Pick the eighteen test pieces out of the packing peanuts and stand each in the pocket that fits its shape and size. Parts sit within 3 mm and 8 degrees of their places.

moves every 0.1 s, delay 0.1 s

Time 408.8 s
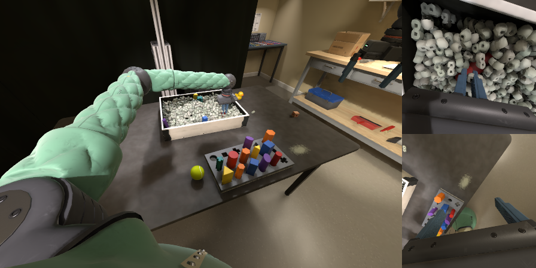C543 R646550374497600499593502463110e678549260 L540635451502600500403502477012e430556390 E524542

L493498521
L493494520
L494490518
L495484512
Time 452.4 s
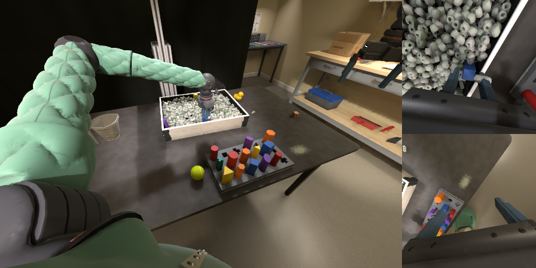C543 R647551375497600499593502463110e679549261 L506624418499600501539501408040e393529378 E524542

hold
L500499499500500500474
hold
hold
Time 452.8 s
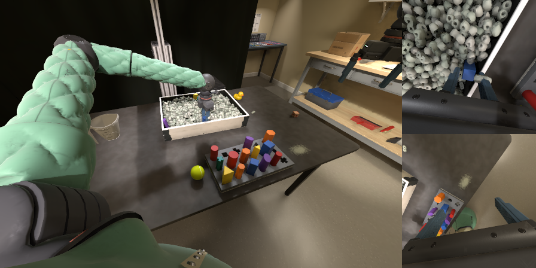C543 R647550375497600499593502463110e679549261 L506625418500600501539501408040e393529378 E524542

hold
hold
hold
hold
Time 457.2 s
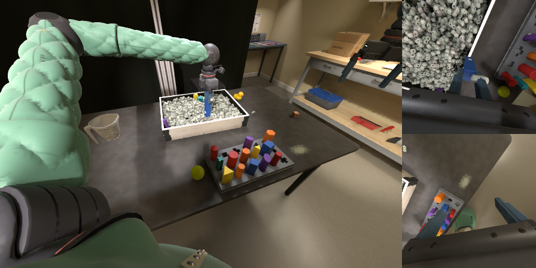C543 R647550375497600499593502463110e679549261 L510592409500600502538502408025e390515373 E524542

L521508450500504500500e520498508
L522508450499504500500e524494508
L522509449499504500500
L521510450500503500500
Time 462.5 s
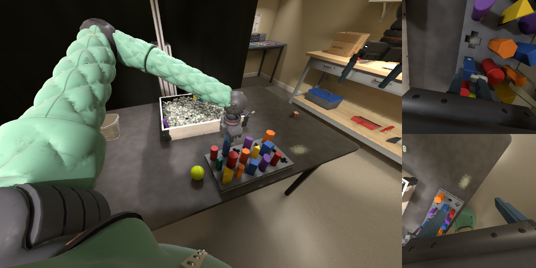C543 R647551375497600499593502463110e678550261 L531621360500600501529501404025e416519383 E524542

L499504499
L499504499
L499504499
L499504499
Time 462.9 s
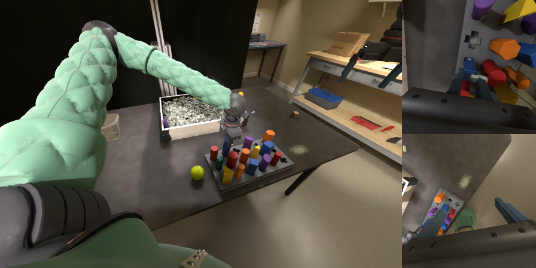C543 R647551375497600499593502463110e678550261 L531623360500600502529502404025e417520383 E524542

L499503499
hold
L499500499500501500515
L499500499500501500508
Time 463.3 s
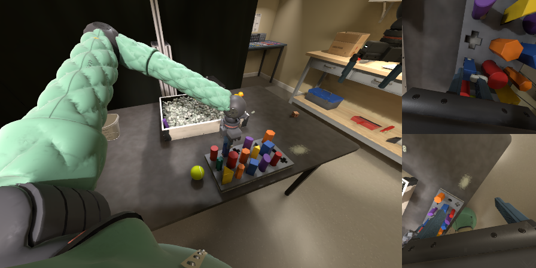C543 R647551375497600499593502463110e678550261 L531625360500600502528502404025e417521384 E524542

hold
hold
hold
hold
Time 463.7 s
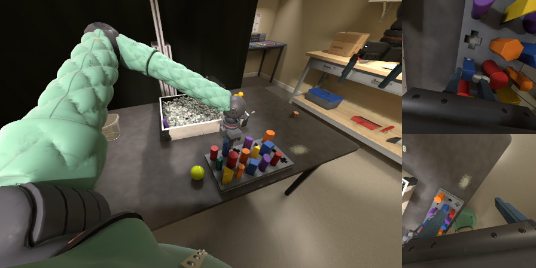C543 R647551375497600499593502463110e678550261 L531625360500600502528502404033e417521384 E524542

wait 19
L499490499
L498481501500500500515e499492497
L496469510e491489495
L493464521500501500500e486489493
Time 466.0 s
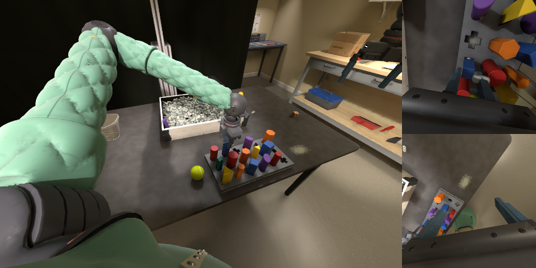C543 R647551375497600499593502463110e678549261 L531621361500600502528502404033e416519383 E524542

L488472536500504500500e480497494
L483486548500508500500e479507496
L480496555500512500500e480513498
L480500555500515500500e484514499
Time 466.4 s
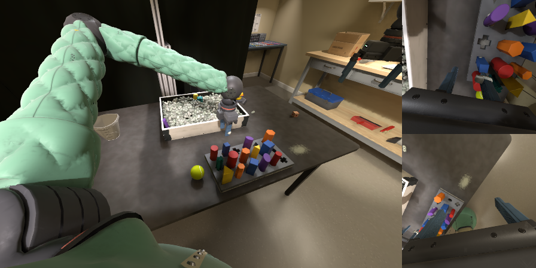C543 R647550375497600499593503463110e678549261 L527610375500600502522502402048e407516380 E524542

L481502554500519500500e487514500
L480502555501521500500e491515501
L481500555501522500500e494514502
L481500554501523500500e498514503
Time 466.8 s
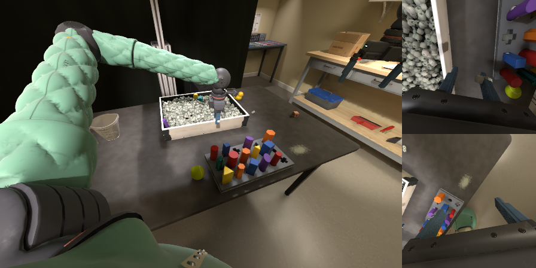C543 R647551375497600499593502463110e679549261 L519611398501600501496501400048e399521378 E524542

L482500554501523500500e502513504
L481501554501523500500e505513505
L481501554501523500500e508513506
L482502552501523500500e510514507
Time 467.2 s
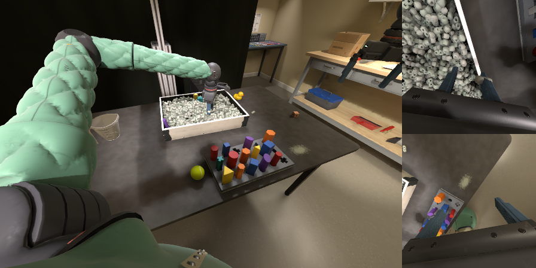C543 R647551375497600499593502463110e679549261 L511612422501600501464501407048e397525378 E524542

L483501552501523500500e513514508
L483500552501523500500e516513509
L482501553501523500500e520512510
L483501554501522500500
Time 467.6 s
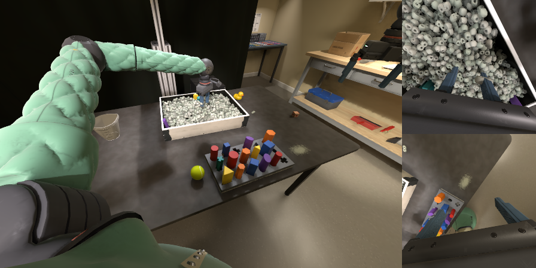C543 R647551375497600499593502463110e679549261 L504613444501600500435501424048e398530380 E524542

L483501555501522500500
L484501554501520500500
L483501553501517500500e534515513
L483501552501513500500e538515513
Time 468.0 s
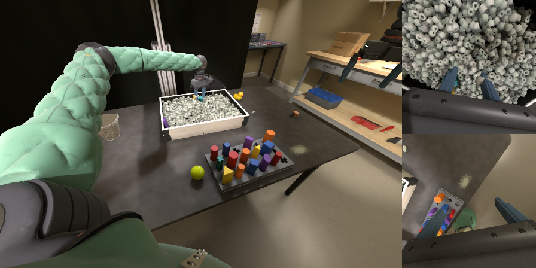C543 R647551375497600499593502463110e679549261 L497614468502600500415501447048e405535383 E524542

L483501551501509500500e542518513
L484501549501506500500e545521512
L488500537e541519510
L492498523e534515508
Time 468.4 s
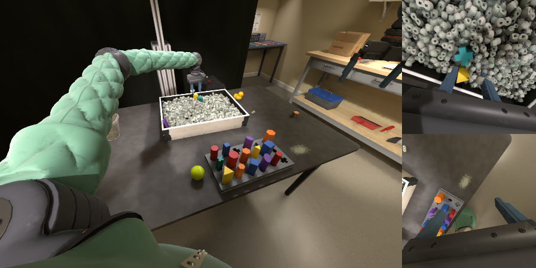C543 R646550374497600499593502463110e679549260 L489615490502600499408502461048e417540387 E524542

L497498510e526510505
Le520508504
hold
L500498499501500500500
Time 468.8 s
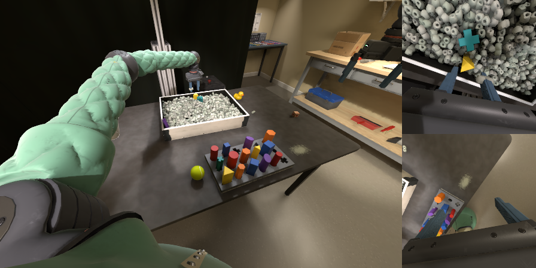C543 R646550374497600499593502463110e679549260 L487615497502600500408502461048e422541388 E524542

hold
hold
hold
L500498498
hold
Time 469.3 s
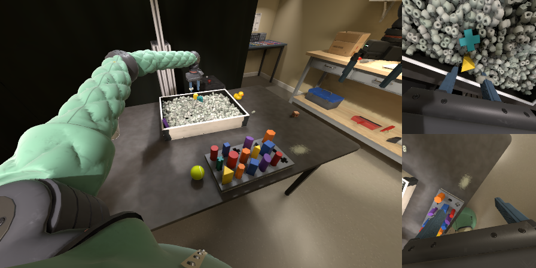C543 R646550374497600499593502463110e679549260 L487615497502600500408502461048e421541388 E524542

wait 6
L500502498
L500508497500499500500
L501515497500498500500
L501519498500498500500
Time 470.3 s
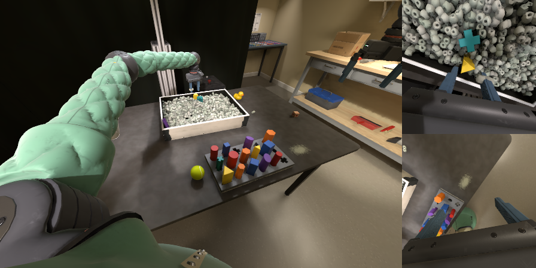C543 R646550374497600499593502463110e679549260 L487617497502600500408502461048e421542388 E524542

L501517499
L500511499
L500503499
L500499498
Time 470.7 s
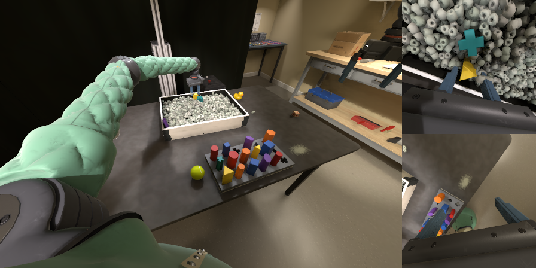C543 R646550374497600499593502463110e679549260 L488624496502600500409502459048e422546388 E524542

L500498498500499500474
hold
hold
hold
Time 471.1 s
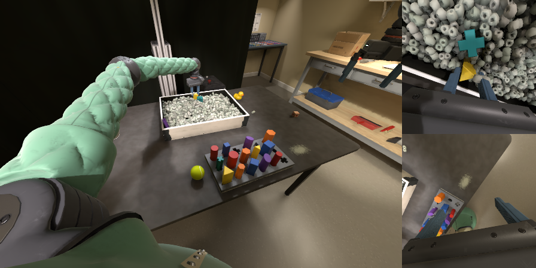C543 R646550374497600499593502463110e679549260 L488625496502600500409502458033e422546388 E524542

hold
hold
hold
hold
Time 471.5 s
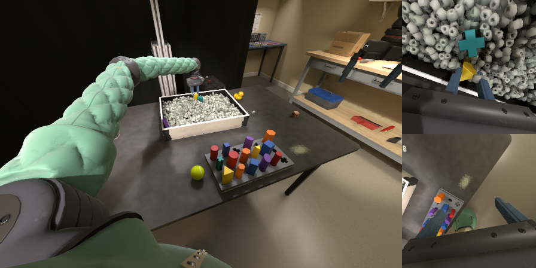C543 R646550374497600499593502463110e679549260 L488625496502600500409502458033e422546388 E524542

L500498498
L500498497
hold
hold
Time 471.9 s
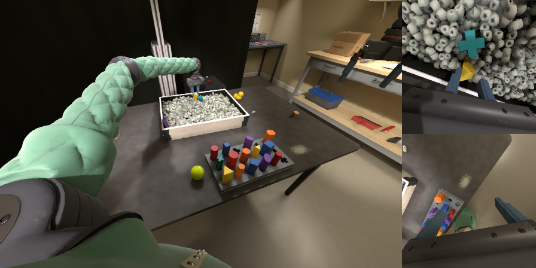C543 R646550374497600499593502463110e679549260 L488625496502600500409502458033e422546388 E524542

hold
hold
hold
hold
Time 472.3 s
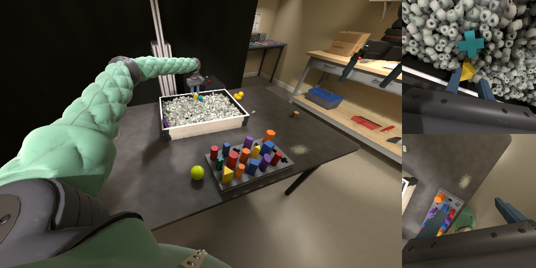C543 R646550374497600499593502463110e679549260 L488625496502600500409502458033e422546388 E524542

hold
hold
hold
hold
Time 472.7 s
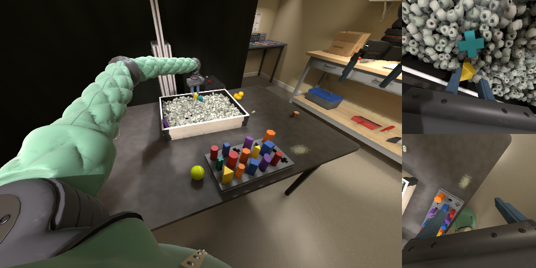C543 R646550374497600499593502463110e679549260 L488625496502600500409502458033e422546388 E524542

hold
hold
hold
hold
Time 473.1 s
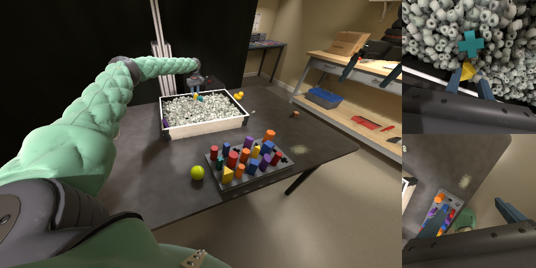C543 R646550374497600499593502463110e679549260 L488625496502600500409502458033e422546388 E524542

hold
hold
hold
hold
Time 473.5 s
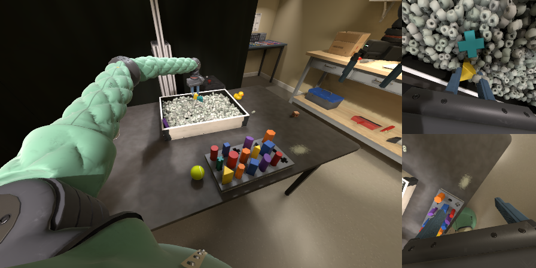C543 R646550374497600499593502463110e679549260 L488625496502600500409502458033e422546388 E524542

hold
hold
hold
hold
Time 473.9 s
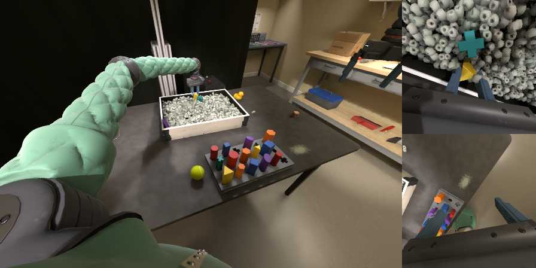C543 R646550374497600499593502463110e679549260 L488625496502600500409502458033e422546388 E524542

hold
L500490499
L501481498e515498502
L501471498e515490501
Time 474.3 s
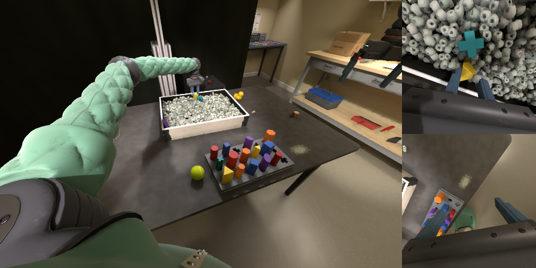C543 R646550374497600499593502463110e679549260 L488624496502600500409502458033e422546388 E524542

L501463498e515489501
L500458498
L500455498
L501451498
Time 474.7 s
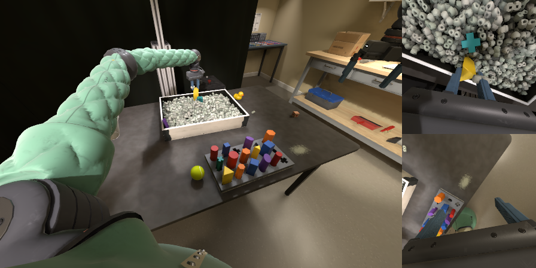C543 R646551374497600499593502463110e679549260 L488611496502600500409502458033e421538387 E524542

L504449494e516483500
L513456482e511482499
L524465468500501501500e505484497
L529481458e500492498
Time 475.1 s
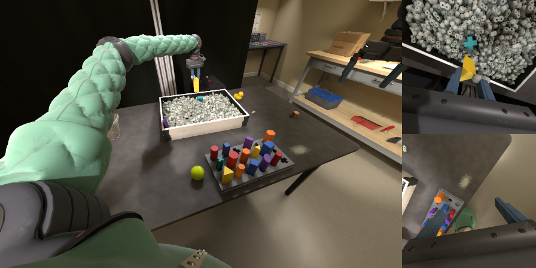C543 R646551374497600499593502463110e679549260 L491591493502600500409502458033e420529385 E524542

L532492453500501500500e498496499
L532501453e501498500
L533503455499502499500e506499501
L533504455e508501502
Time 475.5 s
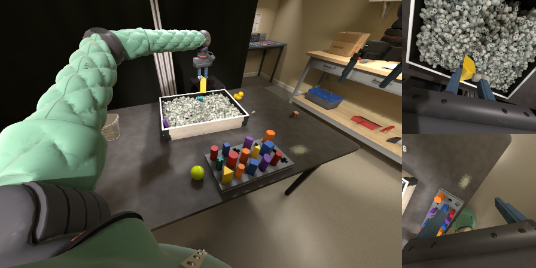C543 R646550374497600499593502463110e679549260 L504587475501600501408502460033e414524383 E524542

L535505452500502500500e510502503
L535503452e513500503
L534503453499501500500e515500503
L534503453499502500500e517501504
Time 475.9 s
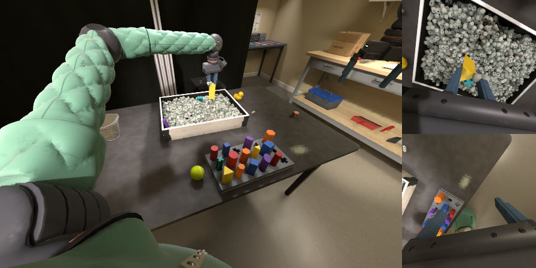C543 R646550374497600499593502463110e679549260 L518589456501600501407502462033e414521383 E524542

L533505454e520501505
L531506455500502499500e520501505
L531505455e519501504
L531504454499502500500e524502505
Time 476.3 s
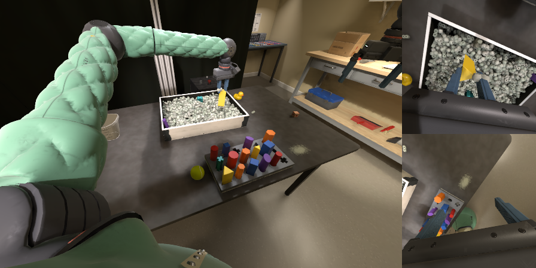C543 R646551375497600499593502463110e678549261 L532592437501600501407502464033e418520383 E524542

L532503454e527501505
L533503455500502500500e529500505
L532504457e530502505
L532504455500502500500e531501504
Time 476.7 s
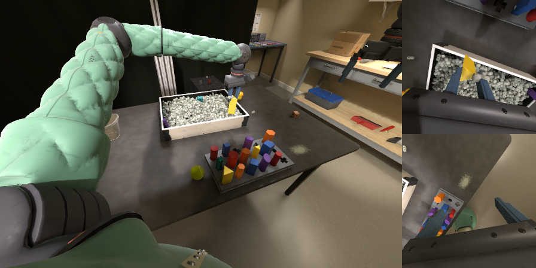C543 R646551375497600499593502463110e678549261 L545594419501600501406501466033e425518384 E524542

L531503455e533502504
L532504454499501499500e534501503
L532507454499501499500e536502503
L532511453e538505503
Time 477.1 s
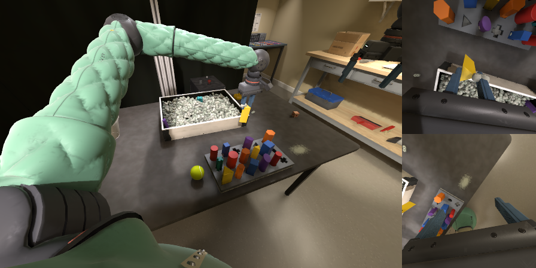C543 R646551375497600499593502463110e678549261 L559596400501600501405501468033e436516385 E524542

L530514456500501500500e538509503
L526522460e538513503
L521528469e533516503
L513530480e524519504
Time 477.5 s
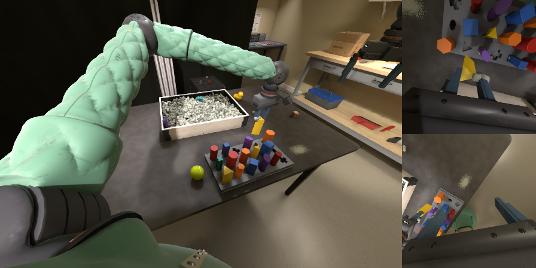C543 R646551375497600499593503463110e678549261 L572603382501600500405501470033e450517385 E524542

L504527490e515519504
L500521496e509518504
L499515499e509515503
L500508500e507511502
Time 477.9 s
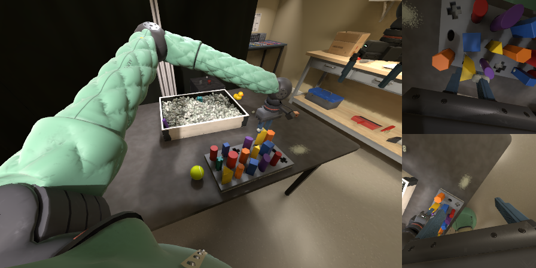C543 R646551375497600499593502463110e678549261 L575615377501600500405501470033e455522386 E524542

hold
L499499499
hold
hold
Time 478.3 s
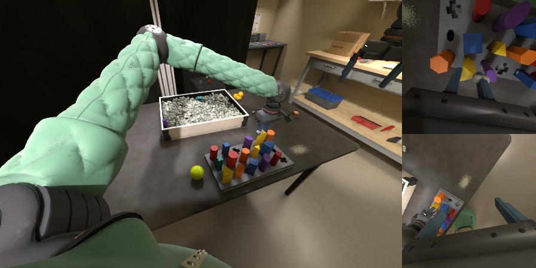C543 R646551375497600499593502463110e678549261 L576617377501600500405501470033e456523386 E524542

hold
L498498500
L498498501
hold
hold
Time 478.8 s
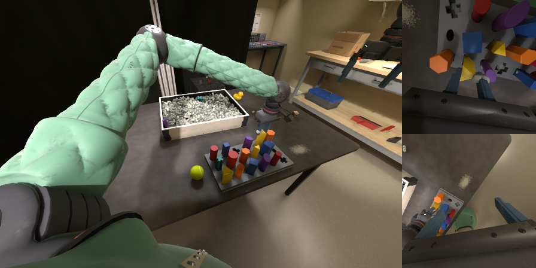C543 R646551375497600499593502463110e678549261 L576617377501600500405501470033e456523386 E524542

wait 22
L498500500
L499501501
L500503502
L500503501
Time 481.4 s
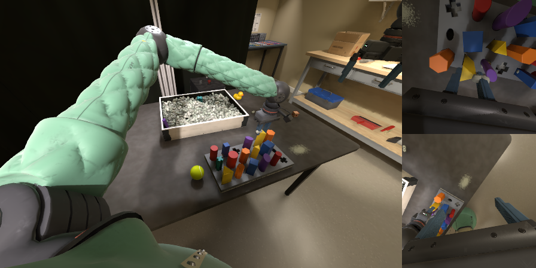C543 R646551375497600499593502463110e678549261 L576618377501600500405501470033e456523387 E524542

L499504500
L499504500
L499504500
L499504500
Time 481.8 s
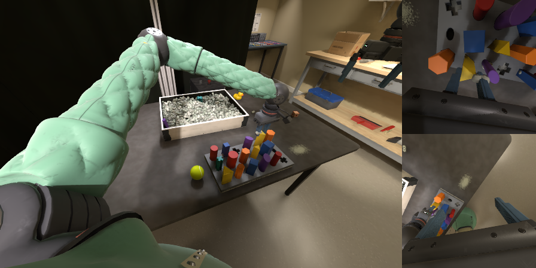C543 R646551375497600499593502463110e678549261 L576620378501600500405501470033e456525387 E524542

L499504500
L499504499
L499504499501500499500
L498504500
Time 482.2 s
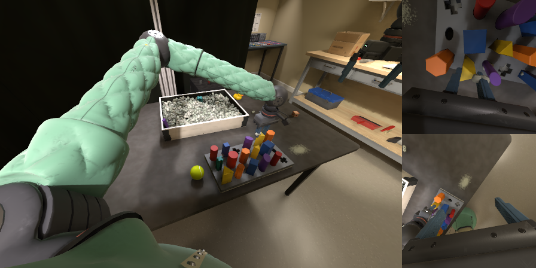C543 R646551375497600499593502463110e678549261 L576623378501600500405501470033e457526387 E524542

L499504500e505507501
L499504500e506507501
L499503499e506507501
Le505507501
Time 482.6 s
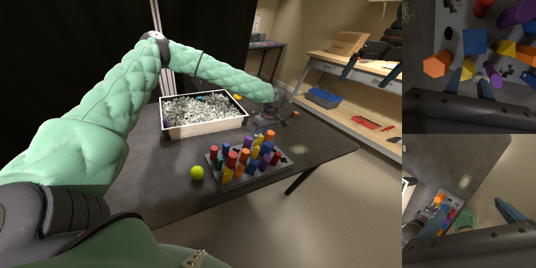C543 R646551375497600499593502463110e678549261 L576625378502600501405502470033e457527387 E524542

L499502500500500500514
L499503500500500500508
L499502500500500500500
hold
